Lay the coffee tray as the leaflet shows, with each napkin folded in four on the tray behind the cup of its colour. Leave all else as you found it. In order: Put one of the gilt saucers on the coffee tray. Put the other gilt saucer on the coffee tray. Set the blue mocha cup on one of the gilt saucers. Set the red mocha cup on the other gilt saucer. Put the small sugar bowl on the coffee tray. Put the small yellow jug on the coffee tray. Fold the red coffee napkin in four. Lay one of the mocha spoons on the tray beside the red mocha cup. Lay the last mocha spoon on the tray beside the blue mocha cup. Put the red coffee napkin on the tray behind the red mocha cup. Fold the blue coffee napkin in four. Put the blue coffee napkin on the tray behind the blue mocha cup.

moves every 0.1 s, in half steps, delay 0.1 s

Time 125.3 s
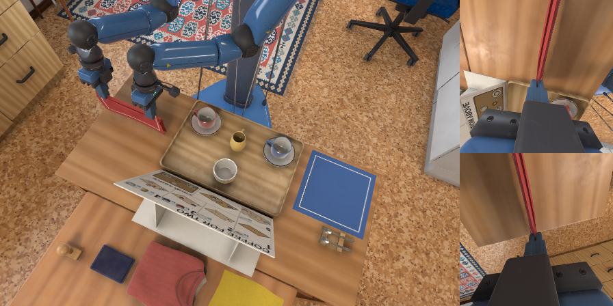C565 R406702393493598483459482411002e455667465 L447702375494598484541517590002e522656418

R487496470492500504500 L487496470492500504500
R489498477493500502500 L492498476492500504500
R492498482495500502500 L492498480
R494498487 L494498487497500501500
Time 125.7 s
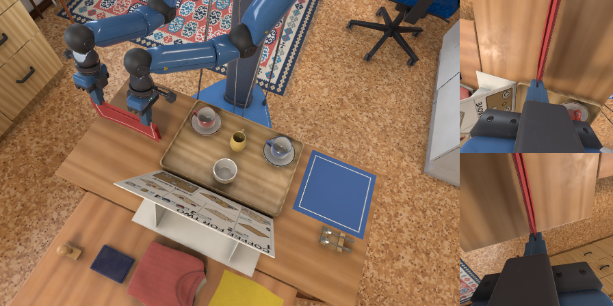C565 R403701387491597479460477412002e454666462 L445701369492598480540522589002e521654416

R496500492497500501500 L496498492497500501500
R498500495
hold
hold
